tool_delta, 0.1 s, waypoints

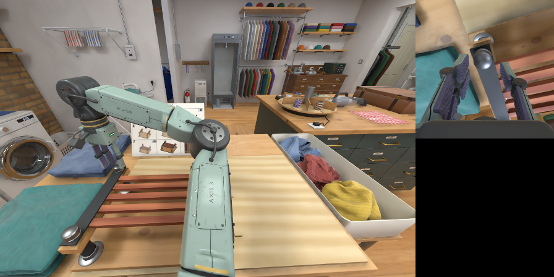R -333 331 376, 0 100 0, 97 0 -24, 48. Base. Camera 511, 0 52 85, 100 0 0

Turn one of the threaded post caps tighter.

R506498518500501488500 B500500500
